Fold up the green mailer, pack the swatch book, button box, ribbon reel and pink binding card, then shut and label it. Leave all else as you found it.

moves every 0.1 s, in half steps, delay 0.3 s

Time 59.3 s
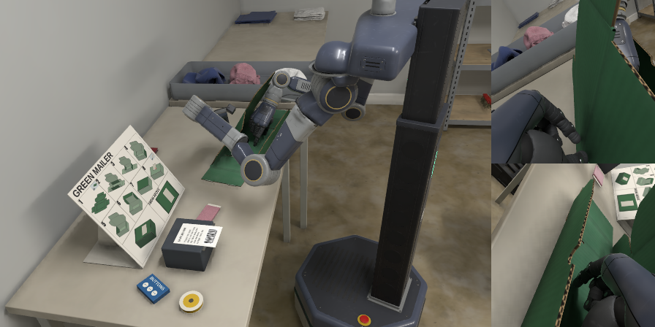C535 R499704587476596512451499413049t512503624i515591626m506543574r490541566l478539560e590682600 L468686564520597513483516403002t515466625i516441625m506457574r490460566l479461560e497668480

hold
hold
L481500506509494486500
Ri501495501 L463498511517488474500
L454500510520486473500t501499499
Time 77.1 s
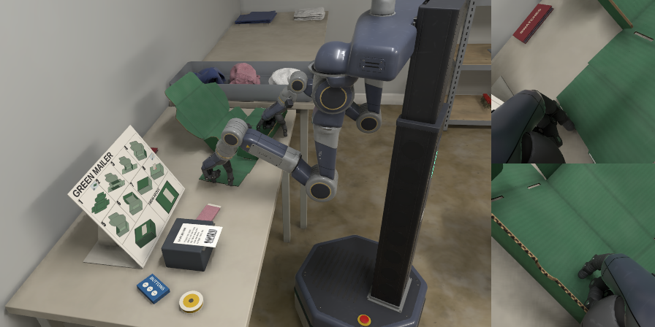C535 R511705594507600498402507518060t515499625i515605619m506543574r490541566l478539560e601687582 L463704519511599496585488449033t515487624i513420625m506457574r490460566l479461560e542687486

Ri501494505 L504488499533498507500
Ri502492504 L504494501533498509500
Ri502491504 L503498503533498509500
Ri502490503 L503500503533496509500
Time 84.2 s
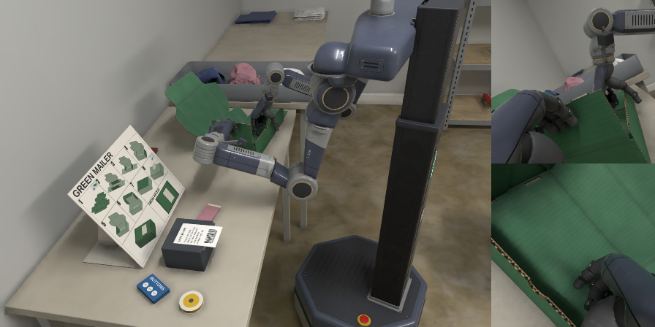C535 R506701595532594494407533516043t515507625i514588624m506544573r490541564l479539559e581680600 L476679547524579557489560421062t515491625i521415626m504413625r487411622l472410609e526684487

L509508535502512511500
L510510533499508508500i500496500
L511514531496504505500
L512518527
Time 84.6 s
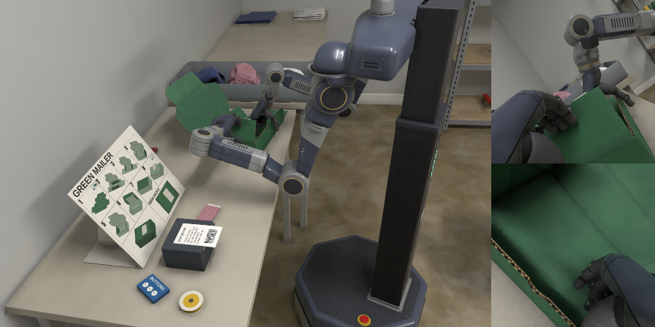C535 R506701595532594494407533516043t515507625i514588624m506544573r490541564l479539559e581680600 L477680556523579557472561426067t515495625i521412625m504412625r487411622l472410609e522683488

L511522523497500501500
L509526518493500502500i500501501
L504526512492500504500i500502501m500497501
L502518507495500503500i500503500
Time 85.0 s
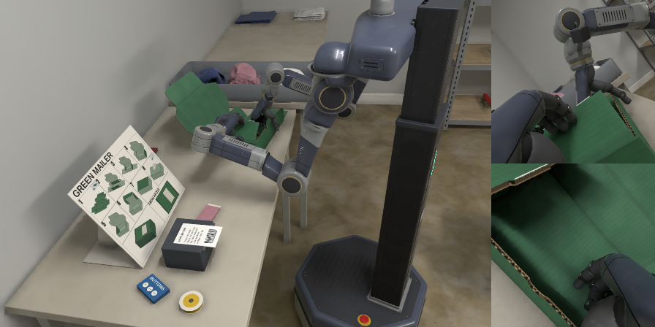C535 R506701595532594494407533516043t515507625i514588624m506544573r490541564l479539559e581680600 L479684561522581554470559425068t515495625i521409625m504414625r487411622l472410609e523683489

hold
Lm499498501
hold
Ri501497502
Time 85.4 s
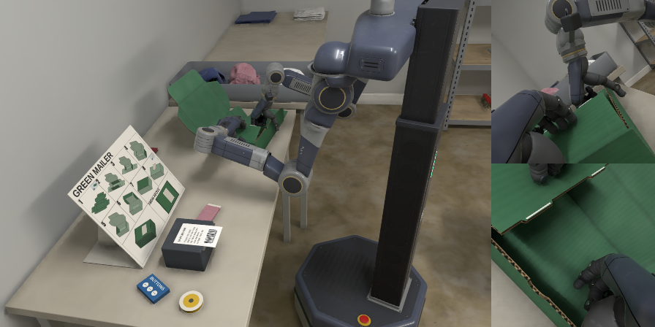C535 R506701595532594494407533516043t515507625i514588624m506544573r490541564l479539559e581680600 L479686561521582553469557424068t515495625i521412625m504411625r487411622l472410609e523683489

R525520496499500496500t500496500i501502502r500500501
R530502493501500509500t500488500i501510502m500500501l500500501
R529476495503500516500t500482498i501515499
R520448498504500520500t500485498i501512498 Lm499500500
R514422496503500522500 Lm500502500
R511408498504500520500r500499501e489490521 L503502499m500503500
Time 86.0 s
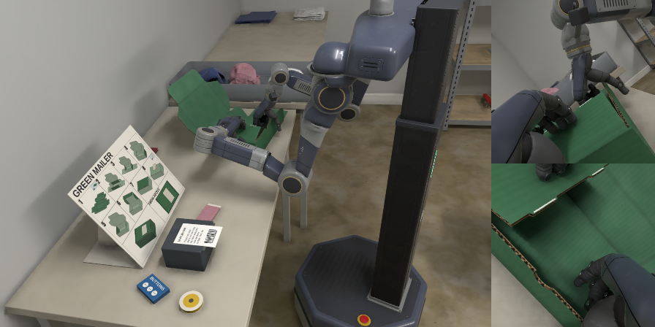C535 R509700594525597495405525516056t515499625i515597626m506544574r490541565l479539559e589684595 L479687562522582552469557424069t515495625i521412625m504410626r487411622l472410609e523683489

R499406502502500518500e467480542 Lm501503500
R483410507501500515500i500499500 Lm501504500
R466416507501500511500
R453422507499500508500 Lm501505500
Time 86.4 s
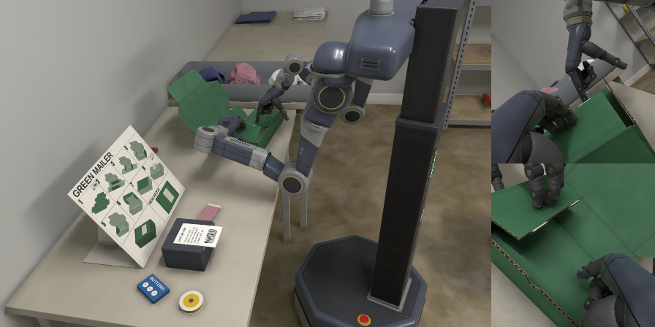C535 R510682594508600498402508517073t515487623i515606623m506544574r490540566l478539560e586682599 L479687562521583552469556424069t515495625i521412625m503409626r487411622l472410609e523683489

R446426509498502506500
R442426510498502506500 Lm501505500
R442424510497500508500 Lm501506500
R441424512497502508500
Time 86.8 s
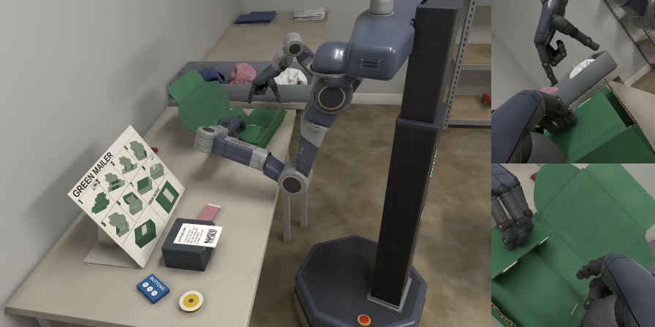C535 R500662597499600498402499518072t515487623i515605624m506544574r490540566l478539560e570672609 L479687562521583552469556423069t515495625i521412625m504410625r487411622l472410609e523683489

R439432513497502508500 Lm500506499
R436442514497502508500 Lm500506499
R427458516497502508500
R417474514499500508500
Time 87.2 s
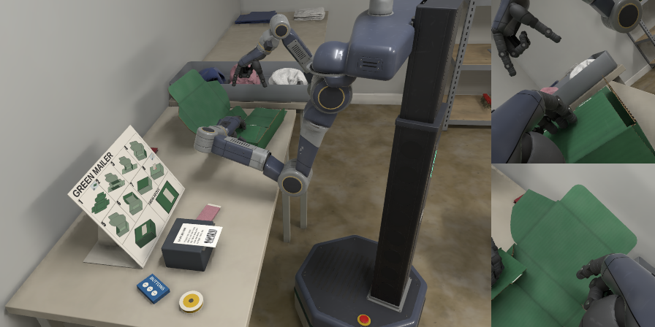C535 R485645599494600496402495519072t515487623i515605624m506544574r490540566l478539560e556658614 L479687562521583552469556424068t515495625i521412625m505411625r487411622l472410609e523683489

R410490512499500508500
R405500512499502508500
R405508512499502510500
R403510514499502510500e473466487 Lm500504501
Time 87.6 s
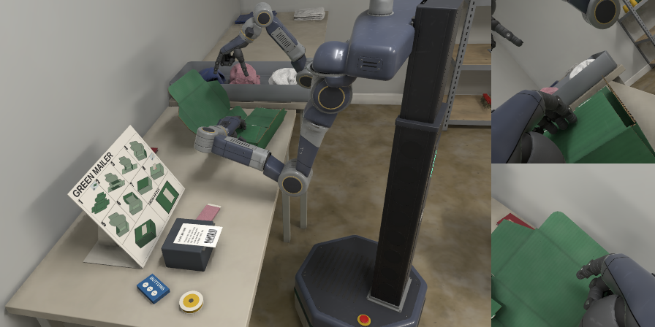C535 R469639602490599495402492519072t515487623i515605624m506544574r490540566l478539560e547648613 L479687562521583552469556424067t515495625i521412625m504412625r487411622l472410609e524683489

R403510514499502508500e469456485
R406508510499502508500
R427520509499502508500 Lm499504500
R455534508500502506500
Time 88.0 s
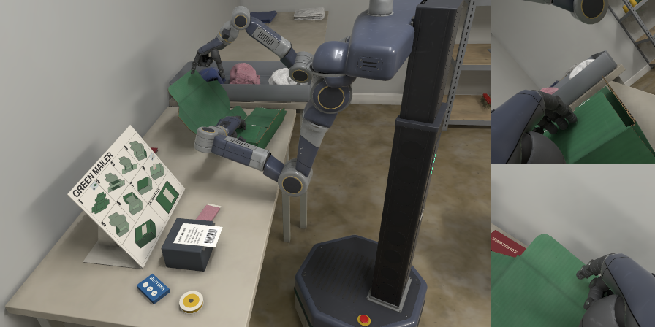C535 R447640605485599493403487521072t515487623i515605623m506544574r490540566l478539560e540639610 L479687562521583552469556424067t515495625i521412625m504412625r487411622l472410609e524683489

R477548505
R493556502
R500540500
R502514501
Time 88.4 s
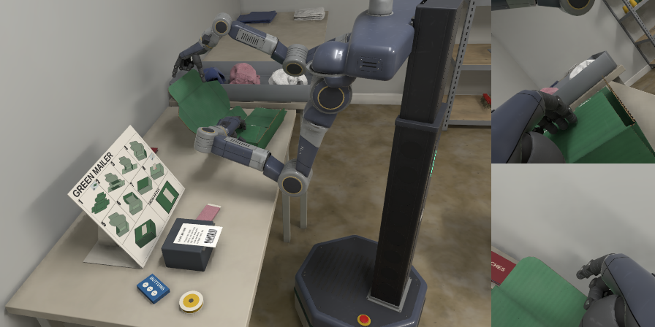C535 R432647606482598492404484522072t515487623i515605623m506544574r490540566l478539560e537636606 L480687562522582552469557424067t515495625i521412625m504412625r487411622l472410609e524683489

hold
hold
Lm500503500
hold
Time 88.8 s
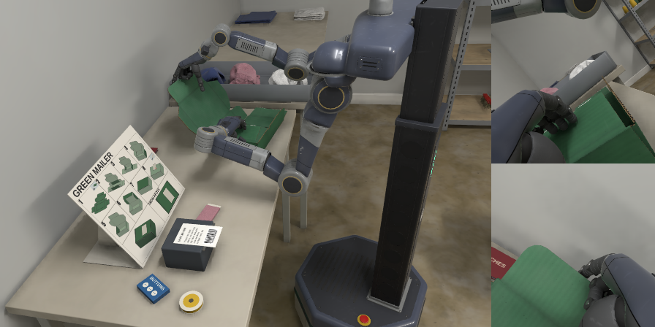C535 R432652606481598493404483522072t515487623i515605623m506544574r490540566l478539560e538639606 L480687562522582552469557424067t515495625i521412625m504412625r487411622l472410609e524683489

R504498499
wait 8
Lm500503500
hold
hold
Lm500502500
hold
hold
hold
hold
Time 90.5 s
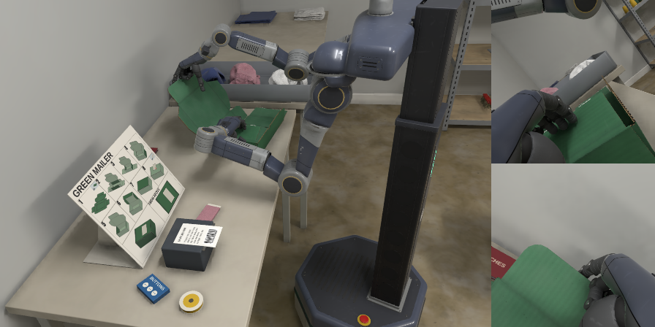C535 R432652606481598493404483522072t515487623i515605623m506544574r490540566l478539560e538639606 L479687562522582552469557424068t515495625i521412625m504412625r487411622l472410609e524683489

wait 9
R523490495497500501500
R546480488495500503500
R553476486493500502500
R551478488493500502500
R549482485493498502500
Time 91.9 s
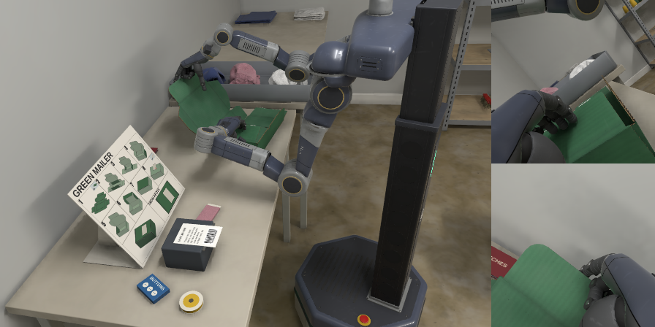C535 R437650605480598491404482522073t515487623i515607623m506544574r490540566l478539560e540643607 L479687562522583552469557424068t515495625i521412625m504412625r487411622l472410609e524683489

R549482485491498501500
R550478483491500503500i500497501
R550476483491500503500
R551480481491500503500
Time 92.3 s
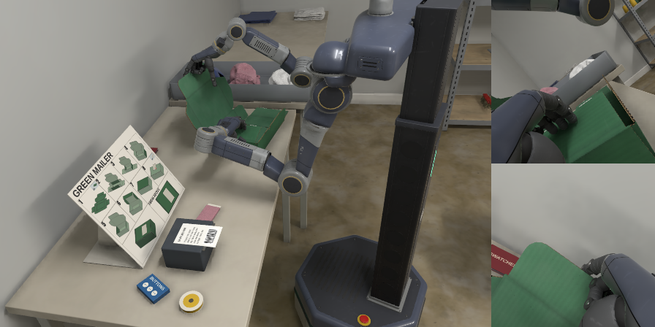C535 R447645601477596485404481523073t515487623i515607623m506544574r490540566l478539560e545649609 L479687562522583552469556423068t515495625i521412625m504412625r487411622l472410609e524683489

R549486479491500503500i499497501e521522505
R551488481491500503500i499496501 Lm500502499
R554490484491500503500i499495501
R554492482491500503500i500494502
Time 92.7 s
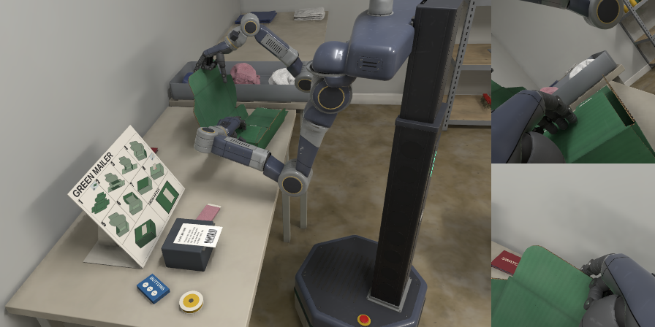C535 R459640596474594478405479525072t515487623i515605623m506544574r490540566l478539560e550654610 L479687562522583552469556423067t515495625i521412625m504412625r487411622l472410609e524683489

R553494480491500503500i500494502m500500501
R551496479491500503500i500493502 Lm500502501
R551498479491500503500i500492502
R553500482491500503500i500492502m500501501
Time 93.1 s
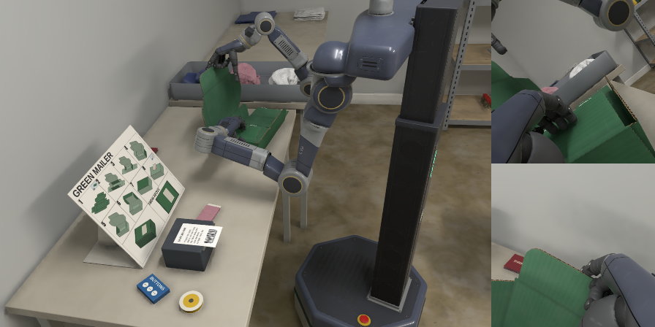C535 R469638592471592473406478526071t515487623i515603624m506543574r490540566l478539560e555660609 L479687562521583552469556423067t515495625i521412625m504412624r487411622l472410609e524683489

R550500483492500504500i500492502 L502500501497500501500
R530500491i500491502 L504506501491500503500
R511498498m500502502 L504512501485498508500
Ri500491502 L503514499480498510500m500502500
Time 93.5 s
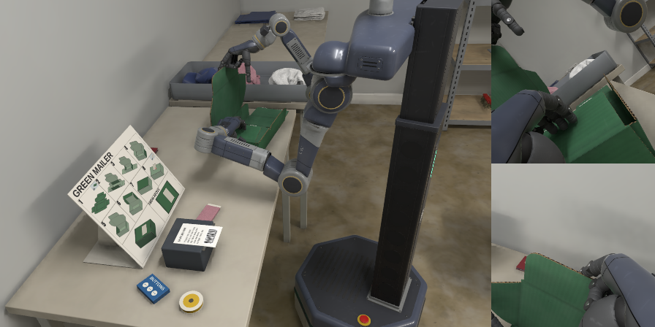C535 R480638588467589467407476528069t515487623i515601625m506542574r490540566l478539560e560666607 L479687562521583552469556423067t515495625i521412625m504412625r487411622l472410609e523683489

L503516499476500509500
Rm500503503 L503514499476500509500
L501512498475500511500
L499512497473500510500
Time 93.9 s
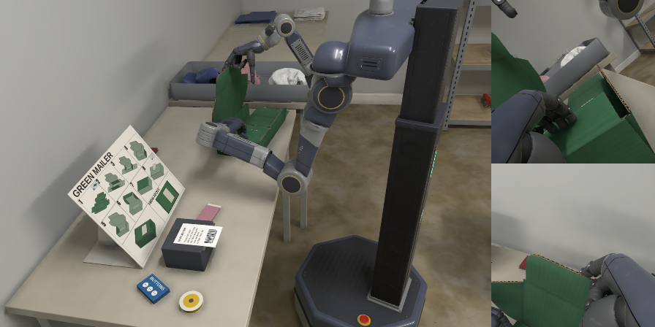C535 R481638588467589467407476528069t515487623i515600625m506542573r490540566l478539560e560667607 L479690561516591539467542416068t515495625i521412625m504411625r487411622l472410609e523683490

L499512497476500509500
Ri501491502m499503503 L499508497485500508500
hold
Rm499504503
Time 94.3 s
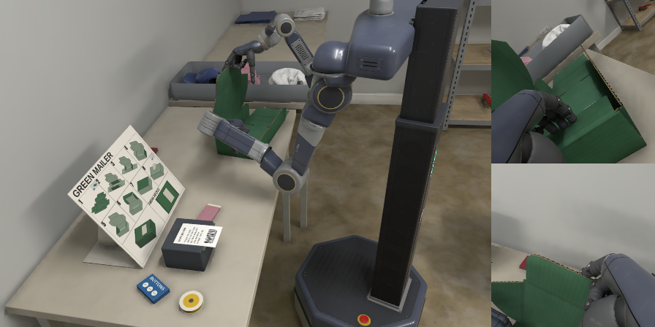C535 R481638588467589467407476528069t515487623i515600625m507543573r490540566l478539560e560667607 L479693560509597522464523410068t515495625i521412625m504412625r487411622l472410609e520682490

Rm500504504
hold
Ri500491502
Lm499503500
Li499501500
hold
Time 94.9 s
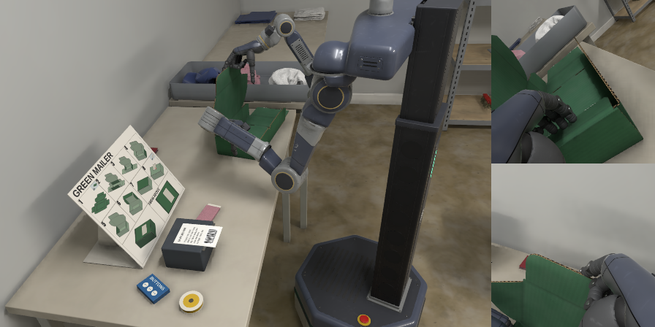C535 R481638588467589467407476528070t515487623i515601625m506543574r490540566l478539560e560667607 L479694560508598519464521409068t515495625i521412625m504412625r487411622l472410609e519682491

Lm500503500
hold
hold
Li500501501
Rm500504504
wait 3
Rm499503504 Li500502500
hold
Li501502499
hold
hold
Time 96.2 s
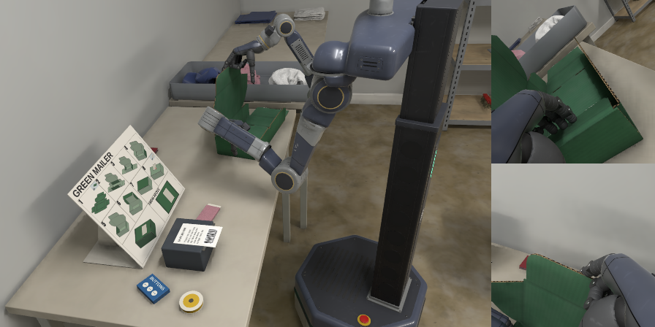C535 R481638588468589467407477528070t515487623i516601625m506543575r490540566l478539560e560667607 L479694560508598519464521409067t515495625i521412626m504412625r487411622l472410609e519682491

Li500501500
hold
hold
Ri499490502m500504503 Lm500502500
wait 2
Rm500503503 L501506503495500503500t500497500i499502501m500501500r500504500l500504500
R499498502 L501512504488502504500t500489500i500502500r500512500l500511500
R489500509500500500500 L501516504486502504500i500501500m499500500r500512500l500511500
R478500516503500499500m500503503 L501516504487502506500t500490500i500499500m500499500r500499500l500511500
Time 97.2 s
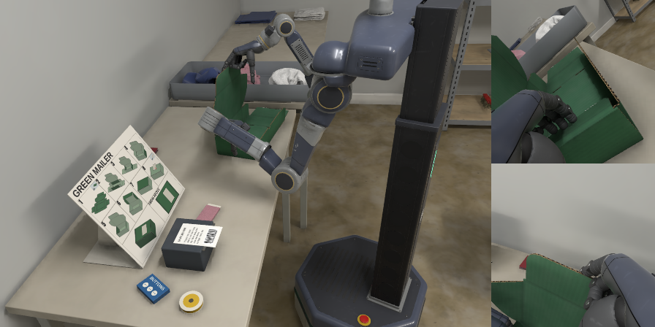C535 R481638588468589467407477528070t515487623i515601625m506544574r490540566l478539560e560667607 L479694560508598519464520409067t515495625i521412625m504412625r487411622l472410609e519682491

R470500520 L501516503487502506500t500490500i500499500m500499500r500496500l500505500
R468500521503502499500 L502516501488500504500t500500499i500503500m500502500r500501500l500494500
R468502521503502497500 L502510501491500503500t500498499i500506500m500503500r500501500
R469502517503502499500 Lt500497499i500508500m500505500l500497500
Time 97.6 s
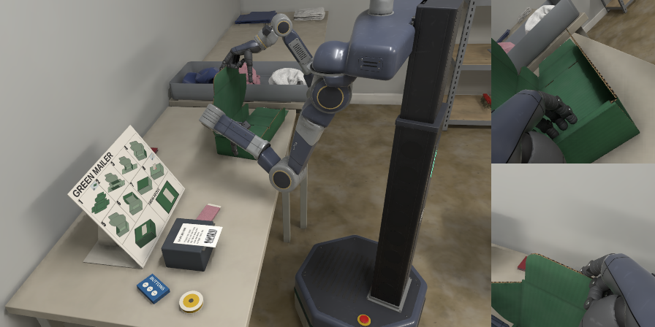C535 R478638589468589468407477528070t515487623i515601625m506544574r490540566l478539560e558665607 L478697560504599510461510408055t515482625i521412625m504412625r487417622l473425609e518681492

R482502511 L503502499r500501500l500499500
Rm500502503 Lt500497500m500503500
Lt500497500i500505500m500503500
Li500505500m500503500r500501500
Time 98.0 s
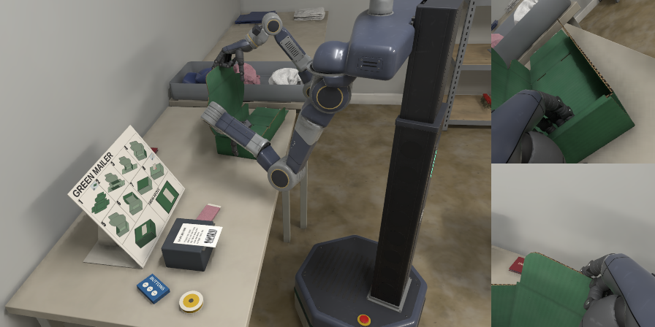C535 R470638593469590470407477528070t515487623i515601625m506544574r490540566l478539560e556662608 L478699560502600505461505408046t515478624i521417625m504416625r487417622l473418609e517681492

Lt500498500i500505500m500503500
Ri501490502 Lt500497500i500506500m500503500r500501500
Lt500496499i500506499m500504499r500501500
Lt500495499i500507500m500504500r500501500
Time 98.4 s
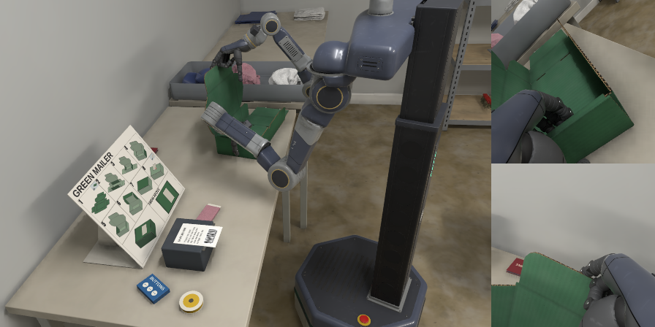C535 R470638593468590470407477529070t515487623i515601625m506544575r490540566l478539560e556662608 L478699560502600505461505408041t516475624i521420625m504419625r487418622l473418609e517681492

Rm500502502 Lt500494498i500507499m500504499r500502500
Lt500494499i500508500m500504500
Lt500494499i500508499m500504500r500502500
Lt500494499i500508499m500504500r500502500
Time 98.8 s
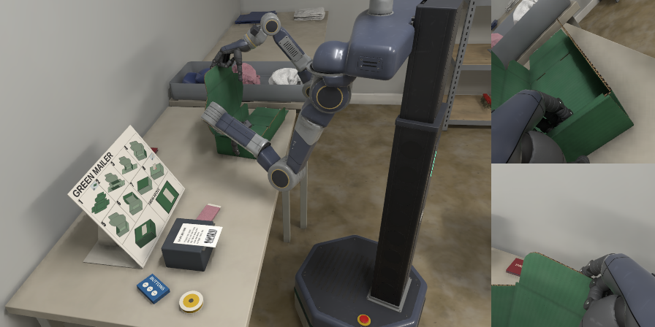C535 R470638593468590470407477529069t515487623i515600625m506544575r490540566l478539560e556662608 L478699560502600505461505408033t516470623i521423625m504422625r487419622l473418609e517681492

Lt501494498i500509498m500505499r500502500
Rm500503501 Lt501494498i500510498m500505499r500502500
R503502499499500497500 Lt501493498r500502500
Lt501492497i500510498r500503500
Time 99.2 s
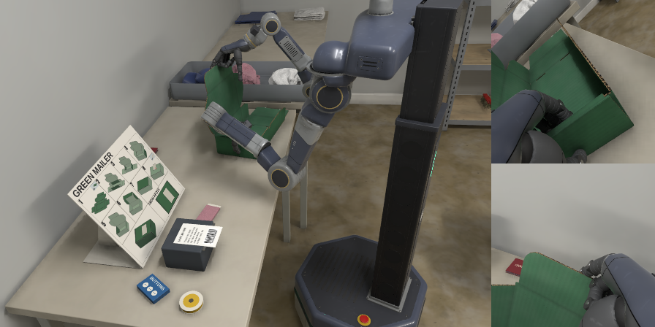C535 R470638593468590470407476529069t515487623i515600625m506543575r490540566l478539560e556662608 L478699560502600504461505408022t516463622i521427625m504426625r488422622l473418609e517681492

Rm500502502 Lt501490497i500511498m500505499
L502496501497498501500t501489497r500503499
Rm500501503 L501494503492498504500t501488496i499512498m501506499r500503499
L501496503492500504500t501487495i499513498
